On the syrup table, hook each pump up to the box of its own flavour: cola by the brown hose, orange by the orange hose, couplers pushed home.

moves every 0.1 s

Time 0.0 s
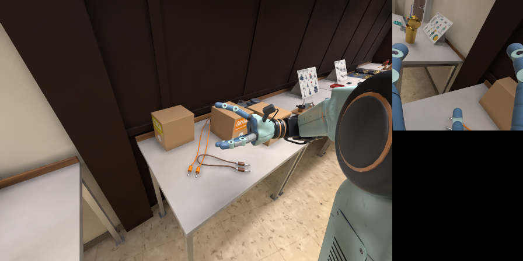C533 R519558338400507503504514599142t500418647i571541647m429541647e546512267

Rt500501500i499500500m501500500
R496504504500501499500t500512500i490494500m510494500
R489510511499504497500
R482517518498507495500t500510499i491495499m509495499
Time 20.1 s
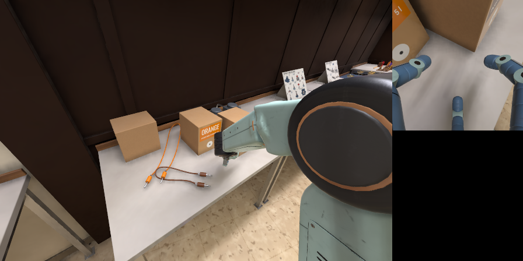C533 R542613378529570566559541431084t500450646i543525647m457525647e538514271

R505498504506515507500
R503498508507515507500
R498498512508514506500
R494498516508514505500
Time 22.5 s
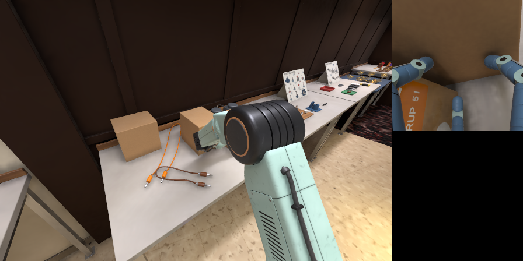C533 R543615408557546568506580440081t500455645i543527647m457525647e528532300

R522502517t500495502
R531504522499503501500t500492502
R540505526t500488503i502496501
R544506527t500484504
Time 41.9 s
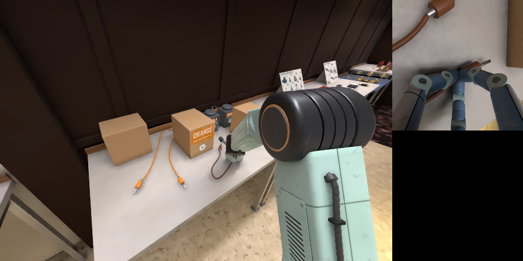C533 R553633391524577559595468502002t500493646i508505643m491507647e539524291

Rt500509496i496497498m512491493
Rt500509495i496497498m513490492
Rt500506497i500499500m509492495
Ri501500500
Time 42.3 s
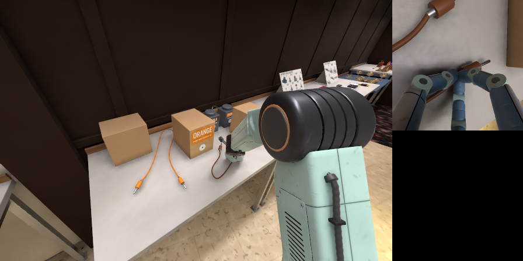C533 R553633391524577559595468502001t500494646i506504643m492507647e539524291

hold
Rt500501498i503501501m504495496
Rt500492499i508504502m496500498
Rt500486500i511506503m490503499
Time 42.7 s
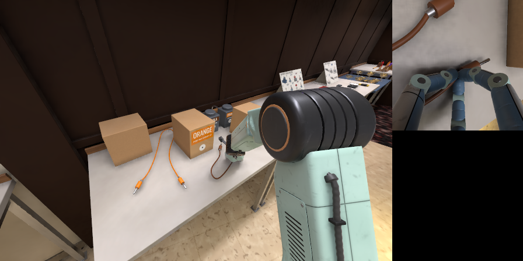C533 R553633391524577559595468502003t500492646i509505644m491507647e539524291

Rt500486501i510506503m490504500
R500500500
Rt500493501
Rt500494501
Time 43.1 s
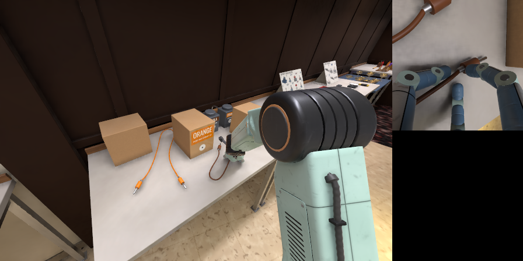C533 R553632391524577560595468502025t500480645i519511646m482510646e539524291

Rm497501500
Rt500494502
Rm497501501
Rt500498501i497498499m502498500
R500500500t500503500i492496497m507496498
R499494499t500506498i489494495m511493495
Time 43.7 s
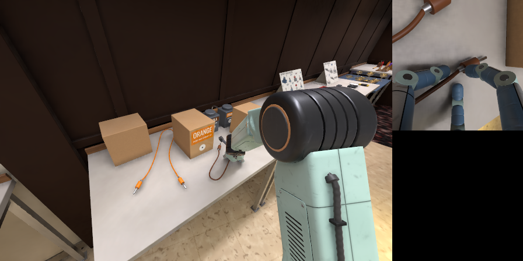C533 R553632391524577560595468502023t500480645i516510646m483510646e539524291

R499485497t500498501i503501501m498501501
R498475495
R498469494i507504503
R498468495t500498501
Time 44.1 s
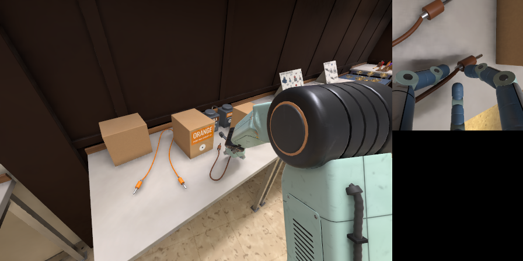C533 R553623389524577560595468502026t500478646i518510646m482510646e539520284

R498471495
R499483497t500501500
R499494499t500501500
R500500501500501500500
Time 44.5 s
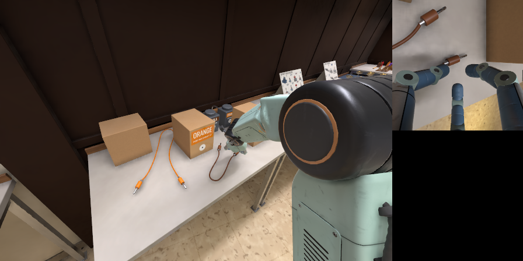C533 R552615388524577559595468502027t500478647i519511646m482511647e540517279

hold
R500500500
hold
hold
R499500500501503502500t500501500i499500500m501500500
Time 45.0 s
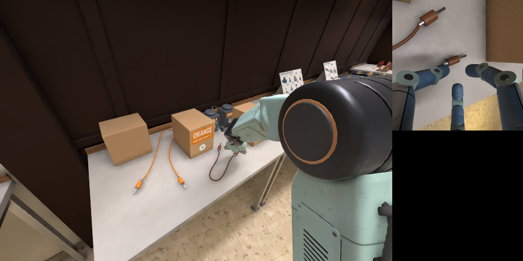C533 R552615388525577559595468502027t500478647i519511646m482511647e540517279

R497500501502506505500t500504499i496498499m504498499
R495500502503509507500t500501500i499499500m501500500
R495500502504511509500
R494501501504513510500
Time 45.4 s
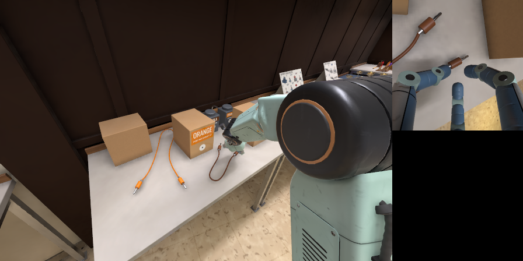C533 R550615389525576560597478488023t500480647i517510646m483510646e539517279

R493501501505514511500m499500500
R493500502505514511500
R493500502505514511500
R493501502505514511500
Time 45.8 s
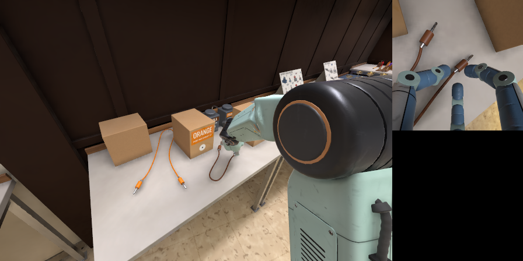C533 R547615389525576560594495467024t500480647i517510646m483510646e539518280

R493501502505514512500
R494500502505514512500
R494500502505514511500
R493500503505514511500
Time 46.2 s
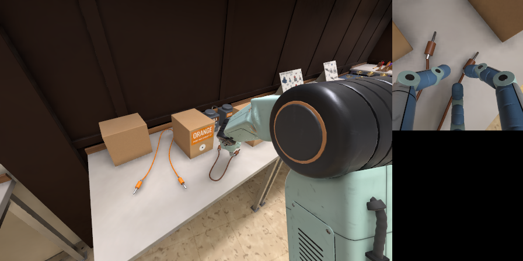C533 R544615390525576561584514448024t500479647i517510646m483510646e538518281

R493501503505514512500
R493501502505514512500
R493501502505514511500
R493501502505514511500
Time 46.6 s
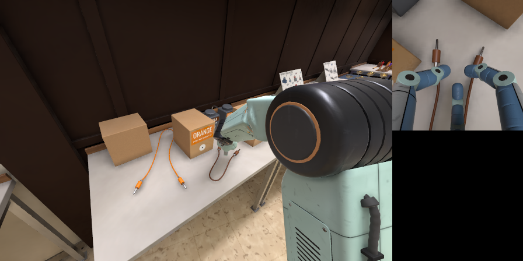C533 R541615391524575562567533434024t500479647i517510646m483510646e537519282

R493502502505513512500
R493502502505513512500
R494501503505514512500
R494501503505514511500
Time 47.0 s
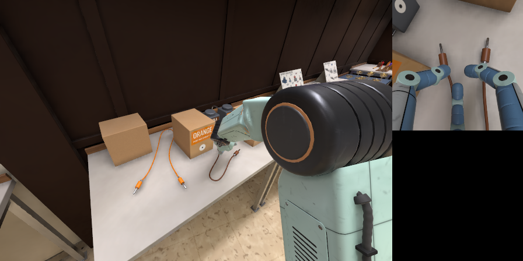C533 R539616392524575562549546426024t500479647i517510646m483510646e536519283

R493502503506514511500
R493503503506513512500
R493503503505513512500
R493503503505514512500
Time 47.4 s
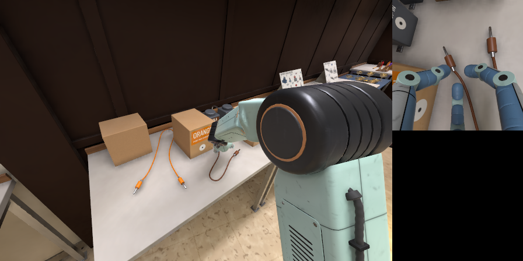C533 R535617394524573564520560423024t500479647i517510646m483510646e535520284

R493504503505514512500
R493505504505513512500
R493506504505513512500
R494508504505511511500
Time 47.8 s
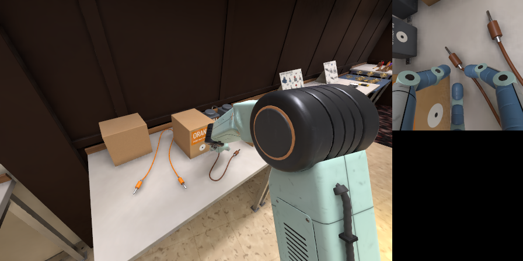C533 R533619395524573564496567426024t500479647i517510646m483510646e534522287

R496509504504510510500
R497511505503507507500
R498512505502505505500
R499508503
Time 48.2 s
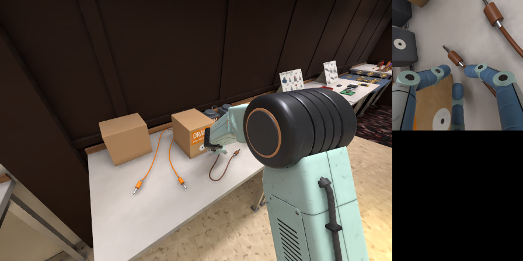C533 R531623397523572565478569431024t500479647i517510646m483510646e533524290

hold
hold
R502506503
R503512506500501500500
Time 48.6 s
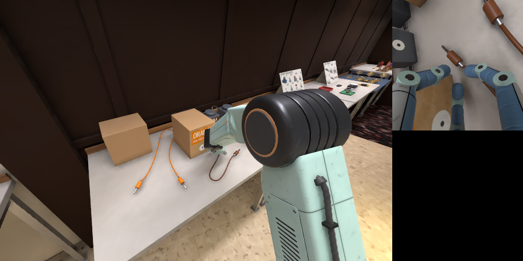C533 R531624398523572566476569432024t500479647i517510646m483510646e533525291

R503515508
R502515508500501500500
R502514507
R502511506
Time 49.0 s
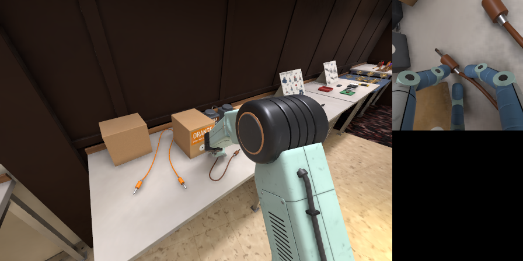C533 R532632402524572565475569432024t500479647i517510646m483510646e532529297

R501508505
R501506503t500505500i496499501m504499501
R501506502m503500501
R500506501t500503500i496501501m503500501
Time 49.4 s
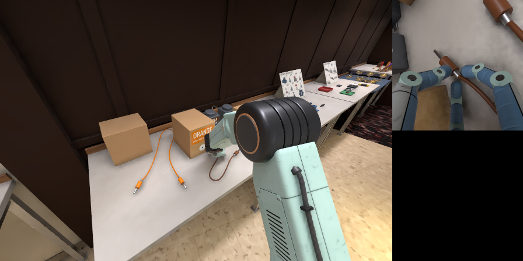C533 R533633403524572565475570433017t500481647i514506646m486506646e532530299

R500506501t500500499i496500501m504500501
R500507501i495500500m504500501
R500508501m504500500
R500508501i495500501m504500501
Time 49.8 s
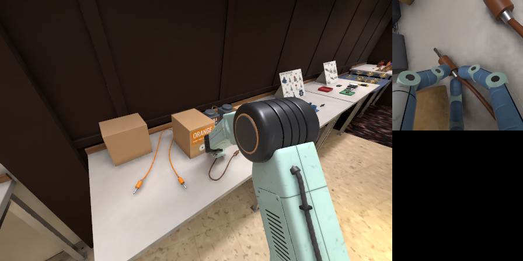C533 R533634403524572566475570433013t500479647i511503646m489503646e531530299

R501508501t500501500i495501501m500503501
R501509501i497502501
Rt500509497i492500496m508500496
Rm509500497
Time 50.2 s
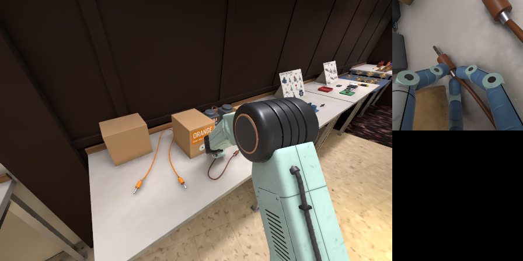C533 R533634403524571566475570433012t500477648i509500646m489501646e531530299

hold
hold
hold
R501507500
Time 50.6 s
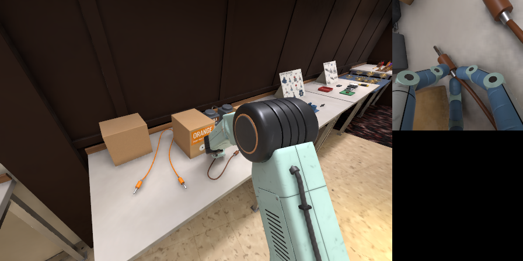C533 R533634403524571566475570433011t500478647i509501646m490501645e531531299

R501503500
R501498500
R500493500
R500488500
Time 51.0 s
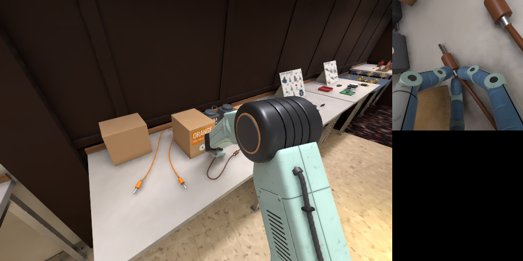C533 R533632403524572565475570433007t500485645i510503646m491503646e532530298

R500482500
R500476500
R500473500i492498497
R500475500
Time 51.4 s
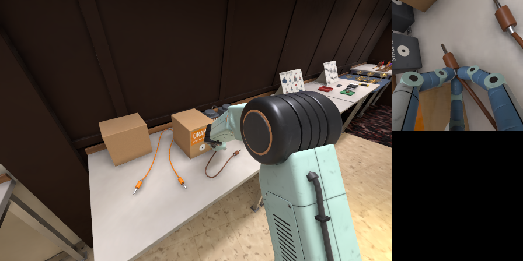C533 R533622403524572565475569432006t500486645i510503646m491503646e533526293

R500484500
Rm508497496
Ri492498496
hold
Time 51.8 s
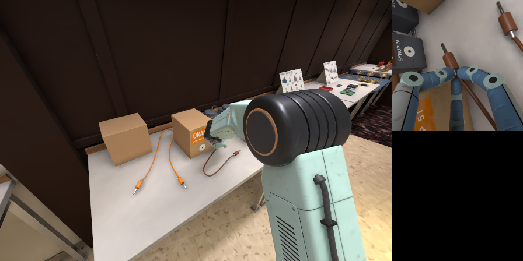C533 R533619403524572565475569432006t500486645i509503647m491503646e533525291

R501500500500499500500
R502500501500496500500
R504501503501493499500
R506502504501489499500
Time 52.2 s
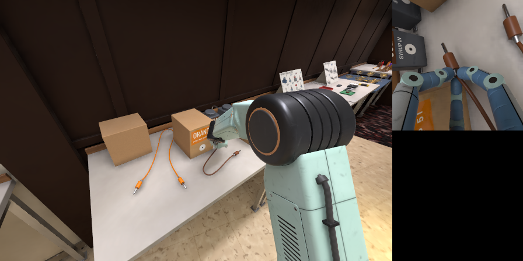C533 R534619404520571567481570431006t500486645i509503646m491503646e534524291

R507502504501486499500
R508501504501484498500
R507501503501483498500
R506500502502482498500i492498496
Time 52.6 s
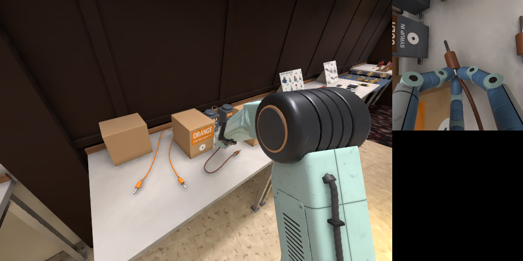C533 R536620405507570571497571430006t500486645i509503646m491503646e538524291

R506500501502482498500
R505500499502482498500
R505499499503482498500
R505499499503483497500
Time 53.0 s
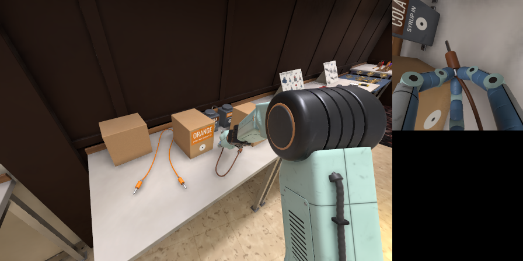C533 R538620406488567573521574436006t500486645i509503646m491503646e542523291

R504499499503483497500
R503499500503482497500
R504499501503482497500
R505500503503483497500
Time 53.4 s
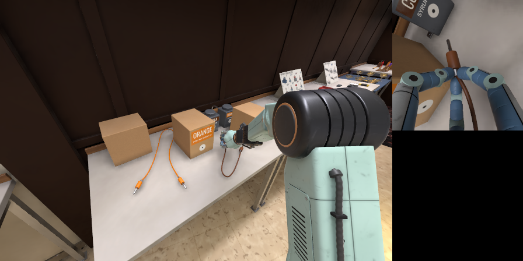C533 R539619406472565571541575447006t500486645i509503646m491503646e545524293

R505500507503483496500
R506501514504483494500
R509503521504484493500
R510505529504485492500
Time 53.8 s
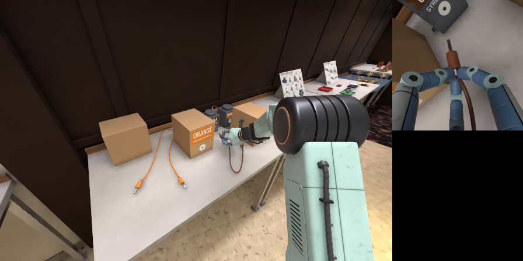C533 R542620411463565566557573461006t500486645i509503646m491503646e549529300

R510506534504486491500
R507506535503488491500
R504506533503491492500
R499504528502494494500
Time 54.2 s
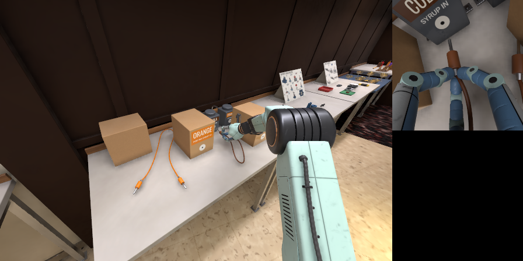C533 R545623427460568562573565477006t500486645i509503646m491503646e553540311

R494502522501497497500
R495501512501499499500
hold
R500499500
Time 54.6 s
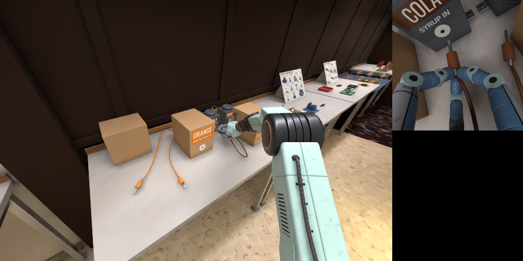C533 R544623431459568561574564479006t500486645i509503646m491503646e553545315

hold
R500499501501500500500
R500497503503497499500
R501495506505494499500
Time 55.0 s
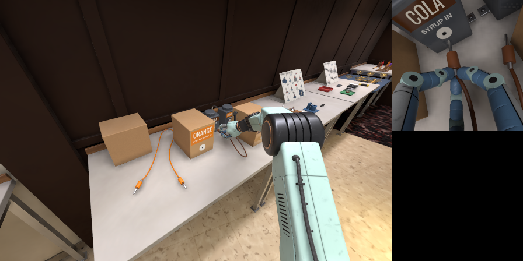C533 R544622432458566562575563483006t500486645i509503646m491503646e553545315

R502494507506493499500
R501495507506494499500
R499498506504496500500
R496504505
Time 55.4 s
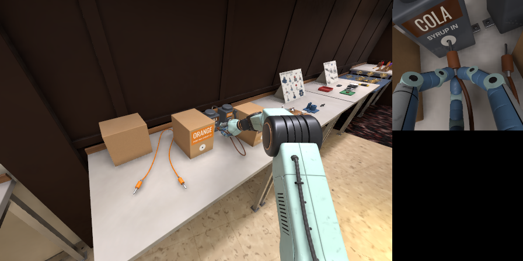C533 R543621435454563563577564493006t500486645i509503646m491502646e555547317

R496505504
R497504502
R497503501
R497503502
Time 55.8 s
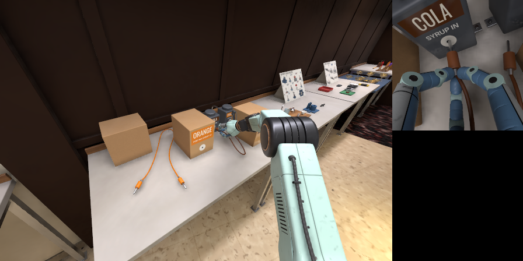C533 R542623436454563563577564493006t500486645i509503646m491502646e555549318

R496502505
R495500507
R496500506
R499500502
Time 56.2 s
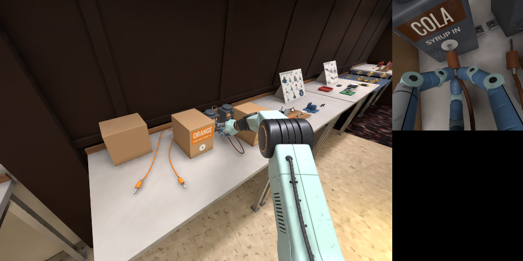C533 R540623438454563563577564493006t500486645i509503646m491503646e554551319

hold
hold
hold
R498499505
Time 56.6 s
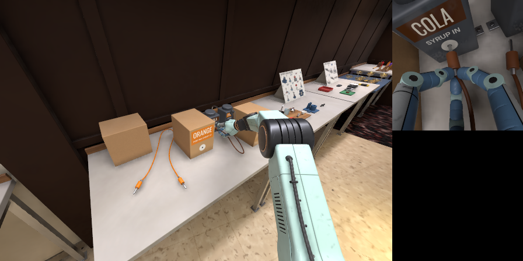C533 R540623438454563563577564493006t500486645i509503646m491502646e554551319

R495499509
R492500513
R489501516t500501500
R489501516
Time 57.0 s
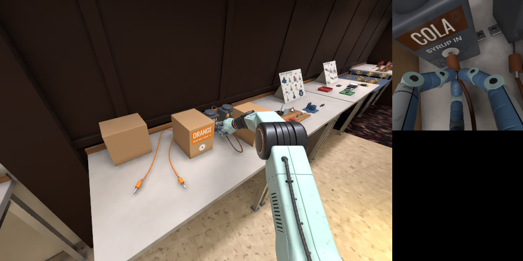C533 R538623443454563563577564493006t500488644i507505646m488505646e553555322

R489501516
R491501514
R492501512
R492502512
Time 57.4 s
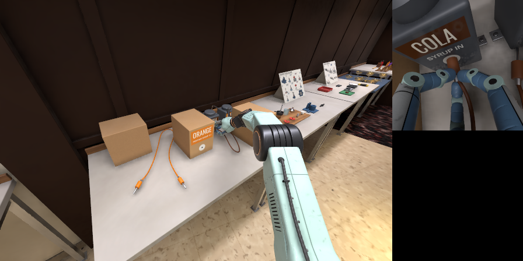C533 R537622445454563562577563492008t500488644i506505645m485508647e553558324

R493503510
R496503504i495495497m517491494
R499503496501500500500t500501499i496494498m520490491
R501502494t500503498i495494497m520490490
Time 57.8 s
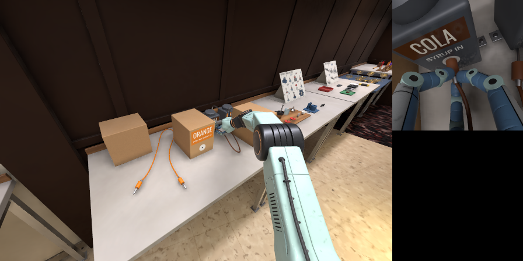C533 R537623444454562563577563493009t500486645i505504645m484507650e553557323

R502501493t500505498i492494496m520490490
R501500496i490494494m520490489
R500500499t500507497i488494493m520490488
Rt500508497i486494492m521489488
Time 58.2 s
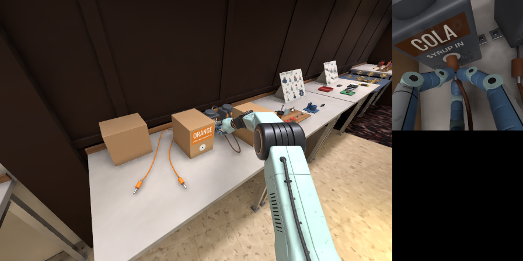C533 R537623443454562563577564493007t500487644i507503646m487506649e553555322

Ri485493491m522489487
Rt500509496i484492490m523488486
R500501501t500509495i482491488m524487484
Rt500510495i481491487m525486484
Rt500511495m526486483
Ri480490486
Rt500507497i487494491m519490487
